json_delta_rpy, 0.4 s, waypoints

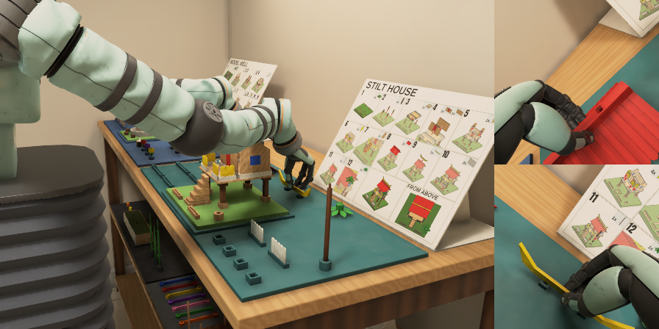R 610 4 30, -10 20 -98, 100 0 -10, 0, tips 13 32 104, 17 45 105, 3 46 105. L 602 225 56, 4 1 -100, -100 -6 -4, 8, tips 13 -29 104, 18 -49 105, 3 -49 105. Base. Camera 77 -902 388, 40 87 -28, 91 -41 0

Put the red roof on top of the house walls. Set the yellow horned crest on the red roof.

{"right": {"position": {"x": 0.4, "y": 1.0, "z": 7.0}, "thumb": {"thumb_x": 0.4, "thumb_y": 6.5, "thumb_z": -2.2}, "index": {"index_x": -0.4, "index_y": -5.0, "index_z": -1.9}, "middle": {"middle_x": 0.2, "middle_y": -2.3, "middle_z": -1.0}}, "left": {"position": {"x": -0.3, "y": 0.6, "z": 7.5}, "grip": 0.00, "thumb": {"thumb_x": 0.8, "thumb_y": -8.2, "thumb_z": -2.4}, "index": {"index_x": -0.2, "index_y": 3.8, "index_z": -1.3}, "middle": {"middle_x": 0.1, "middle_y": 3.0, "middle_z": -1.3}}, "base": {"forward": 0.0, "left": 0.1, "turn_left": 0.0}}
